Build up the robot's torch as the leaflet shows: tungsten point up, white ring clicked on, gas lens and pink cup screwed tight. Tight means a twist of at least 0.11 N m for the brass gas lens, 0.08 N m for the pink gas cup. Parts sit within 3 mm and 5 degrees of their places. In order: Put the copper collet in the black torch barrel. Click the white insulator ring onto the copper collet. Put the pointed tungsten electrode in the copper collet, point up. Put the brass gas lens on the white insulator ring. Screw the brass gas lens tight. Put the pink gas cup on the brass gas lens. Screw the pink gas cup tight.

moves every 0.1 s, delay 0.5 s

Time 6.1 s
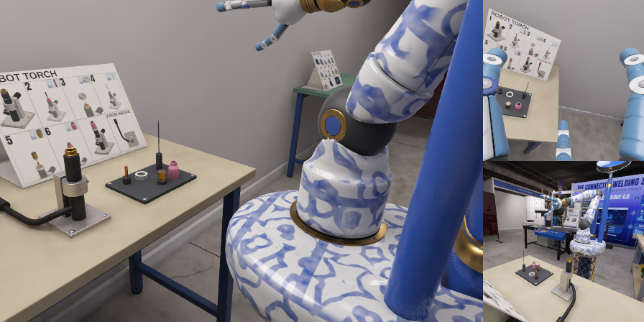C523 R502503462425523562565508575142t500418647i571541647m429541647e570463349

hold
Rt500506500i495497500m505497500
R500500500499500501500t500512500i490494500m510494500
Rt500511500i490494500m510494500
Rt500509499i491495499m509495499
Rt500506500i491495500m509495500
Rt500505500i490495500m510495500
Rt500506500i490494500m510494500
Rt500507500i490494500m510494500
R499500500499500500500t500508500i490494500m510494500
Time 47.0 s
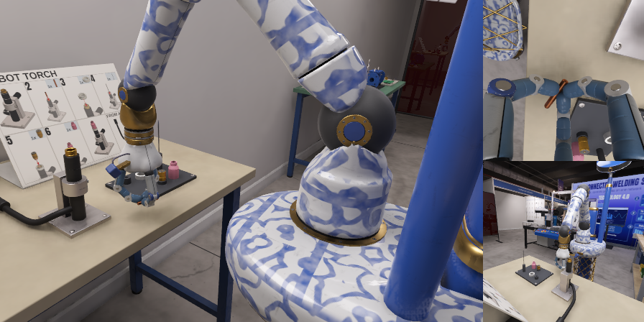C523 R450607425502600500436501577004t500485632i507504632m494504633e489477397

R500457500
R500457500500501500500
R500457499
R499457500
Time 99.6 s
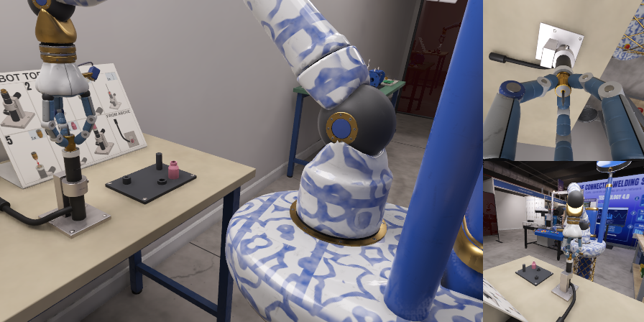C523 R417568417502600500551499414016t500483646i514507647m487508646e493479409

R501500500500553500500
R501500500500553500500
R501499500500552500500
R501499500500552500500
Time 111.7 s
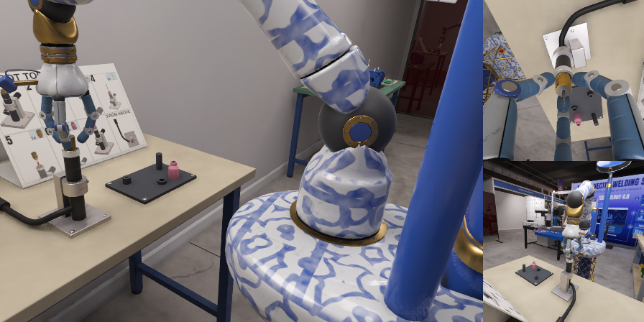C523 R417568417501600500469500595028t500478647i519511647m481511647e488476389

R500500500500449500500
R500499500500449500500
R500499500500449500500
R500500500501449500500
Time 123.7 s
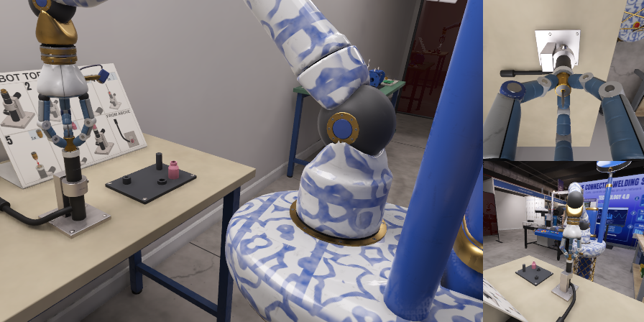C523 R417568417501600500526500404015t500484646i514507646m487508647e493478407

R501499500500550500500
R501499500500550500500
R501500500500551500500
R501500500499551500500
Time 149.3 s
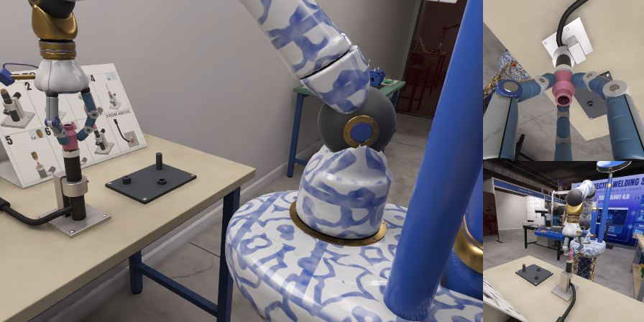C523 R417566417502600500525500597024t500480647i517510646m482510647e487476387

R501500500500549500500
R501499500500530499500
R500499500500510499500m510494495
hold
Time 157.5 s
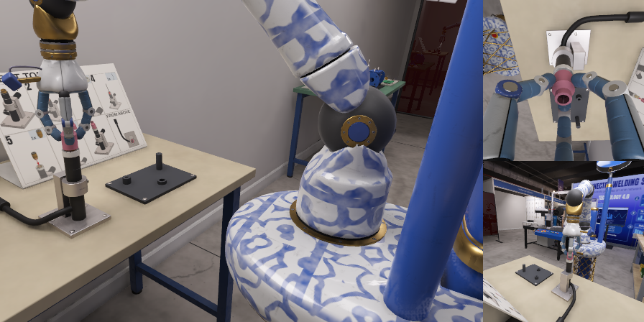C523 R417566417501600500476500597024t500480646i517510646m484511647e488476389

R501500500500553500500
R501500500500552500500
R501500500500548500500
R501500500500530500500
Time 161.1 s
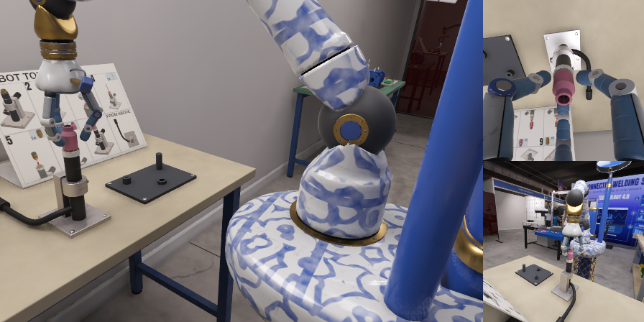C523 R417566417501600500414501449038t500473647i523514647m477513647e492476400

R500500500500450500500
R500500499500450500500
R500500500501449500500
R500500500501449500500
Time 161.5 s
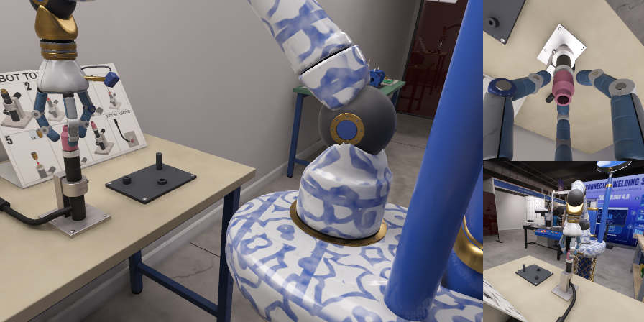C523 R417566417501600500476500403038t500473647i523514647m477513647e493477405

R500499500500453500500
R500500500500472500500
R500500500500491500500
hold
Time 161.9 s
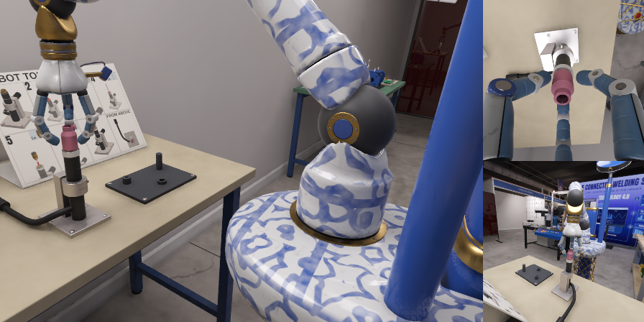C523 R417566417501600500552499415038t500473647i523514647m477513647e494478410

hold
Rt500503500i497498500m503498500
Rt500505500i495497500m505497500
Rt500505500m505497500
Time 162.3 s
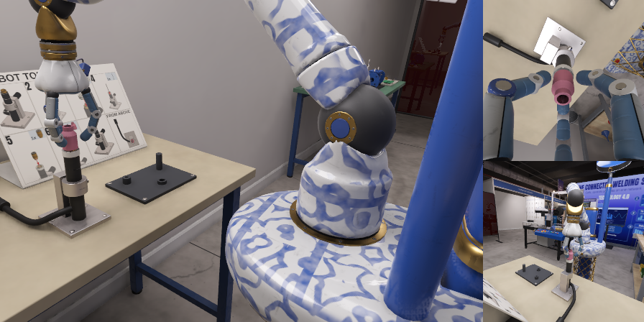C523 R417566417501600500584499446038t500473647i523514647m477513647e494480413

Rt500505500i495497500m506497500
Rt500505500i495497500m506497500
Rt500500499i495497500m506497500
Rt500504498i495497497m505497497
Rt500508497i491495495m509495495
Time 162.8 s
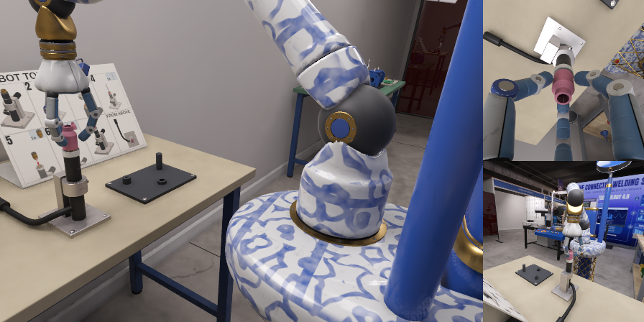C523 R417566417501600500584499446029t500477647i520511647m480511647e494480413

R500500501500503500500t500511496i488493493m512493493
R500500500500522500500
R500500500500543500500m512493493
R501500500500552500500
R501500500500554500500
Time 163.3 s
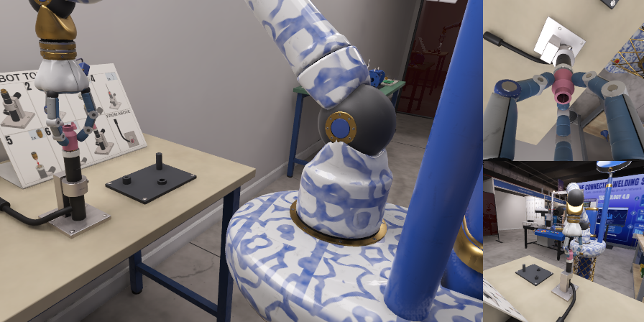C523 R417566417501600500584499446024t500479647i518510647m483509648e494480413

R501499500500553500500
R501499500499553500500
R501500500499553500500
R501500500500553500500
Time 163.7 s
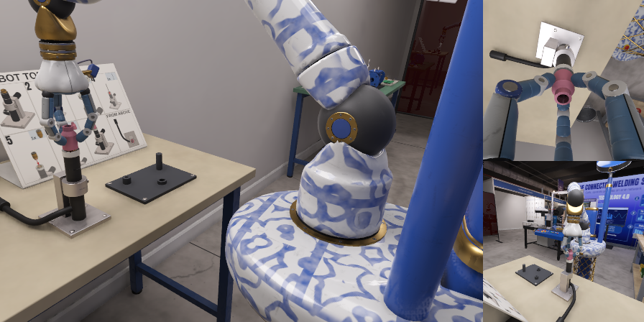C523 R417566417501600500553499415023t500480647i517509647m484509647e494478409

R501499500500553500500
R501499500499553500500
R501500500499553500500
R501500500500553500500
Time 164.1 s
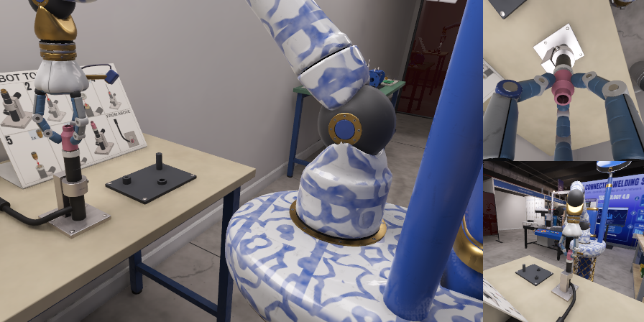C523 R417566417501600500473500404023t500480647i517510646m483509647e493477404

R501499499500553500500
R501499499500553500500
R500500500500553500500
R500500500499553500500
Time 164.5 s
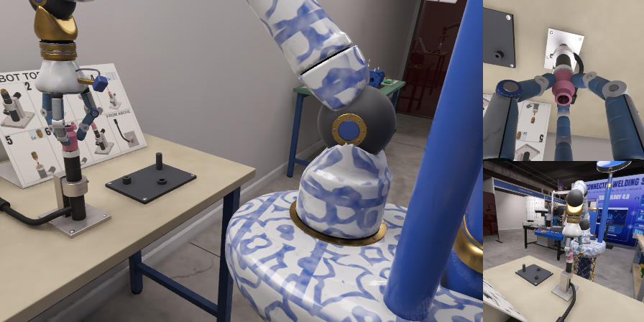C523 R417566417501600500416501446023t500480646i517510646m483510647e492476400

R501499500499553500500
R500499499500553500500
R500500499500553500500
R500500500500553500500m511491494
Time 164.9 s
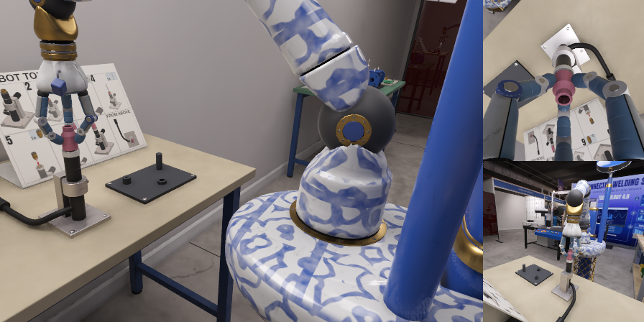C523 R417566417501600500406501535023t500481646i517510646m484510647e490475394

R500499500500553500500
R500499500500552500500
R500500499500544500500
R500500499500536500500
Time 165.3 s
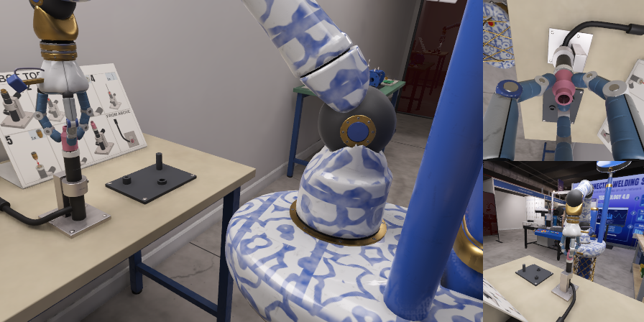C523 R417566417501600500462501592023t500481646i517510646m484510646e488476389

R500499500500532500500
R500499500501531500500
R500500500500531500500i487495494m510490494
R500500500500529500500
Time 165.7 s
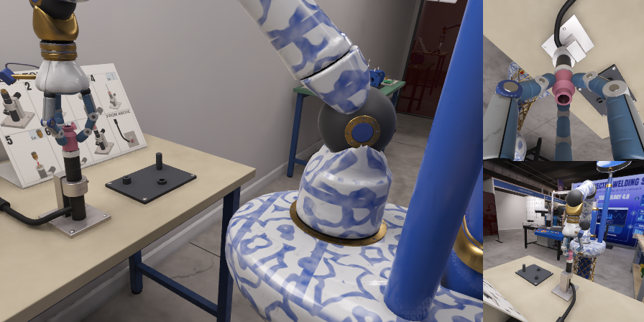C523 R417566417501600499539500592023t500480646i517510646m483510646e487476385

R500499500500518500500i485497494m508489494
hold
R500500501500501500500
Ri485498494m507488495
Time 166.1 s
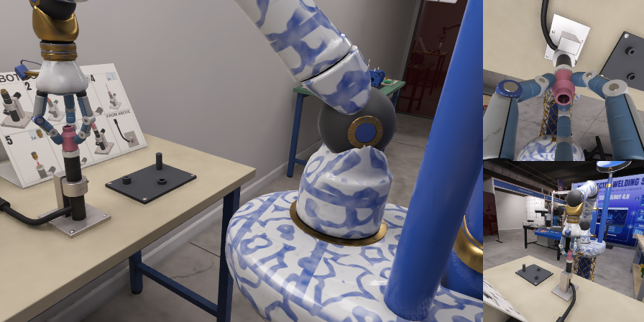C523 R417566417501600500575499566023t500480646i518508646m485511646e486477383

Rt500507497i489497496m506493496
R500499501t500502499i496499499m502497499
R500498500t500499500i501500500m500501500
R500498500t500499500i501501500m499500500
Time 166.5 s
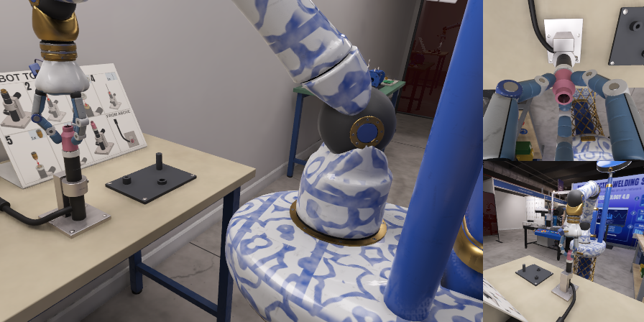C523 R417566417501600500590499544023t500480646i519508647m485511646e486477381

R500497500t500498500i502501500m499500500
R500490500t500498500i502501500m498500500
R501482500t500495500i504503500m494503500
R503473500501500502500t500490500i508506500m488505499
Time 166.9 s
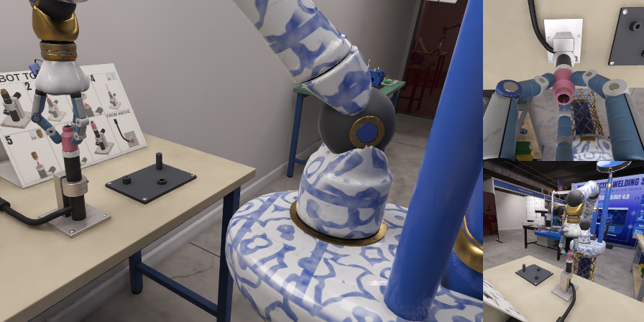C523 R417566417501600500590499544024t500479647i519508647m485512647e486477381

R504466499502500505500t500485500i512509500m485507500
R508466498503500510500t500483500i514510500m484508500
R510468497504500514500t500483500i515510500m484508500
R512470496504501516500t500485500i513509500m486507500
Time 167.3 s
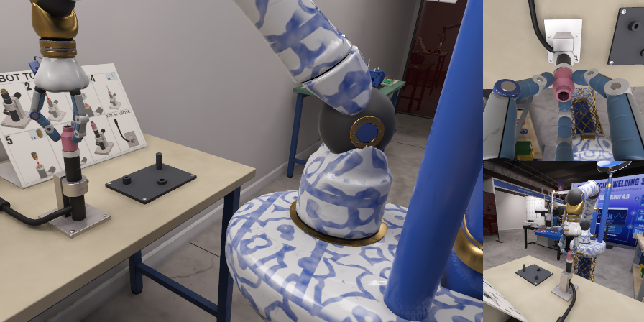C523 R417563417501600500590499543029t500477647i522509647m483513647e487476381

R512473496504501516500
R512474497505500515500
R513474496505500515500
R514475496504500515500
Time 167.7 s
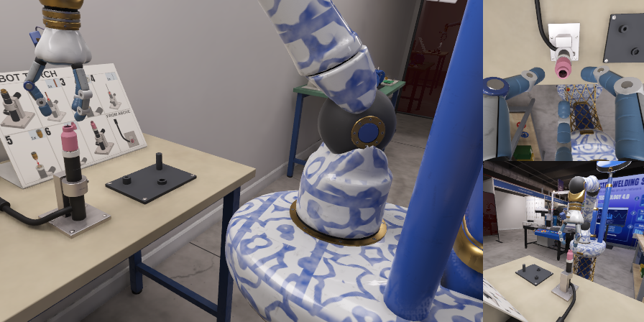C523 R419549416489599504590508543064t500459647i535519647m466520647e500466378

R514478496504500513500
R511489497503500509500
R507500497501500506500
R503503499
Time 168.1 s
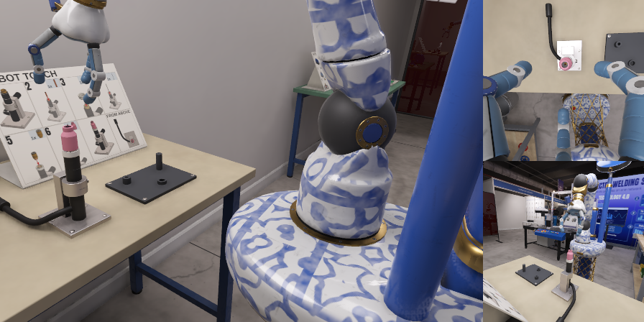C523 R424537415465593511586527544088t500447647i545526647m455526647e522457378

R501501500
hold
hold
hold
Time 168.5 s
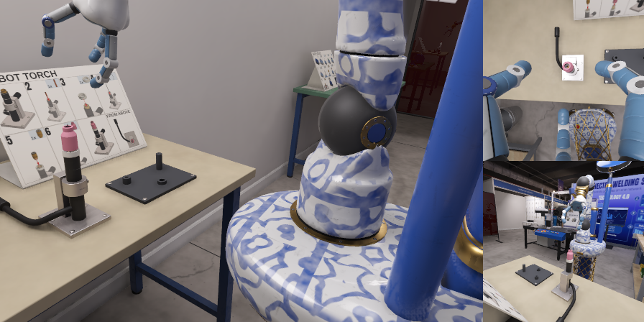C523 R429530413449585516580539546089t500447647i545526647m455526647e536454380

hold
R500501500
hold
hold
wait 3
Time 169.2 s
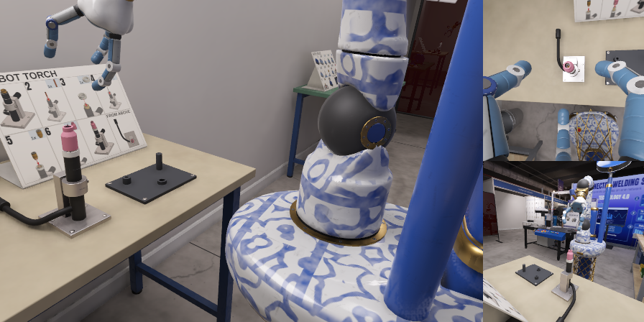C523 R429530413448584516579540546089t500447647i545526647m455526647e536454380

hold
hold
hold
hold
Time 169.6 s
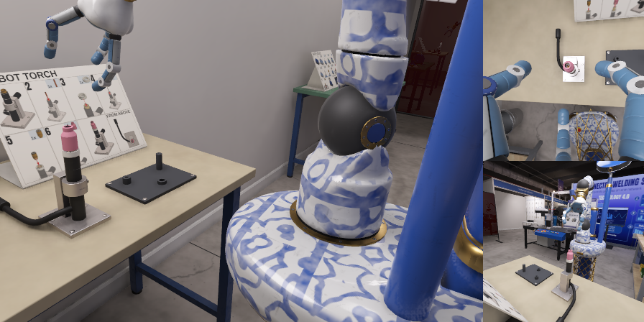C523 R429531413448584516579540546089t500447647i545526647m455526647e536454380

hold
hold
hold
hold
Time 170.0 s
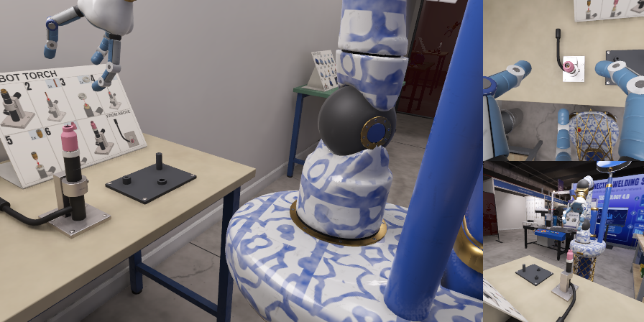C523 R429531413448584516579540546089t500447647i545526647m455526647e536454380

done
